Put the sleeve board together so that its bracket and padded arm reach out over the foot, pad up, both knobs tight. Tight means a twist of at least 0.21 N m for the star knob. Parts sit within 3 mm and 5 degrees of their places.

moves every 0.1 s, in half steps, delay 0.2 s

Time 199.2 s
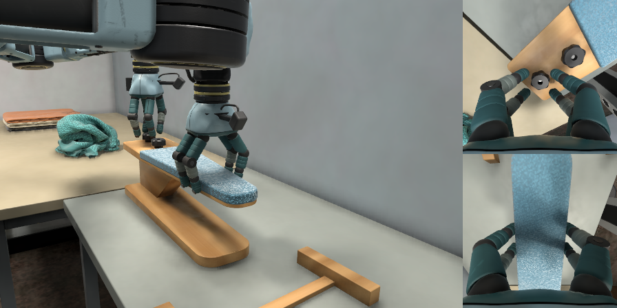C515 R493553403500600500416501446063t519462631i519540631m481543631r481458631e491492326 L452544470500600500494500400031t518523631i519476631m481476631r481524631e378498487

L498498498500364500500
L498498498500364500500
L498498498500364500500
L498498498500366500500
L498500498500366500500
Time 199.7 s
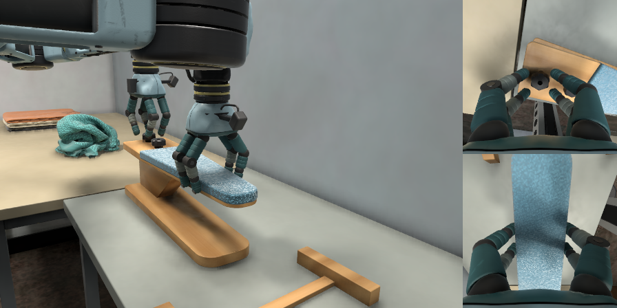C515 R493553403500600500416500446063t519462631i519540631m481543631r481458631e491492326 L452544470500600500580500440031t518523631i519476631m481476631r481524631e378499487

L498500498500364500500
L498500498500364500500
L498498496500364500500
L498498496500364500500e506500500
L500498496500364502500
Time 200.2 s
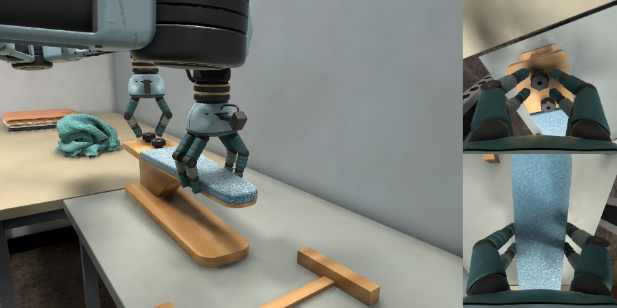C515 R493553403500600500416500446063t519462631i519540631m481543631r481458631e491492326 L452545470501600500594499534031t518523631i519476631m481476631r481524631e377499487

L500498498500364502500
L498498498500364500500
L498498498500364500500
L498498498500364500500
L498498498500364500500
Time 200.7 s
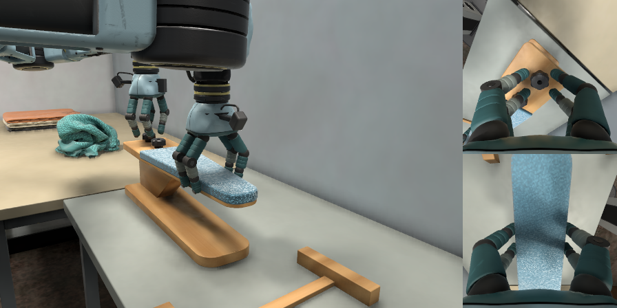C515 R493553403500600500416500446063t519462631i519540631m481543631r481458631e491492326 L452544470500600500523500597031t518523631i519476631m481476631r481524631e378499487

L498500498500380500500t500497499i500504499m500504499r500496499
L498504498500408500500t500493498i500510497m500510497r500491497
L500508498500440500500t500497499i500504499m500504499r500497499
L500512498t500501501i500499501m500499501r500501501
L498512498
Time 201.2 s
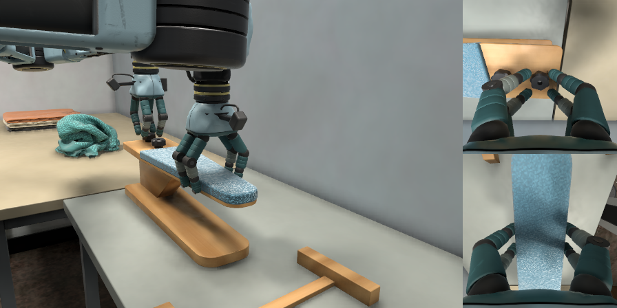C515 R493553403500600500416501446063t519462631i519540631m481543631r481458631e491492326 L452545470500600500442500581021t518519630i519481630m481481630r481519630e378499487

L498508498i500497501
hold
L498500498
hold
hold
L498498496
